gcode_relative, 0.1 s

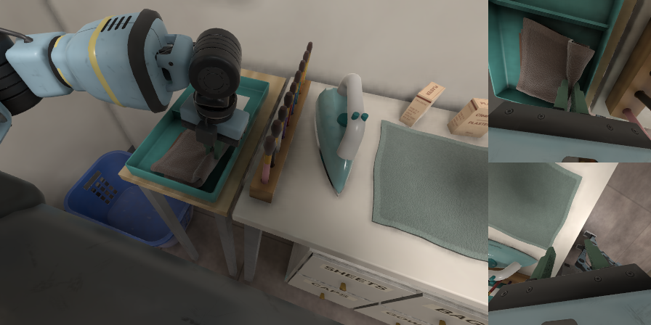R 415 -302 1022, 0 0 -100, -78 -62 0, 57. L 462 192 878, 0 13 -99, -1 -99 -13, 8. Base. Head 20 54. Camera 192 25 1272, 55 20 -81, 34 -94 0

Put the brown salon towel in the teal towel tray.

T2 G91 G1 X0.2 Y-0.3 Z-3.5 A0.4 B0.1 C0.0 S4.0
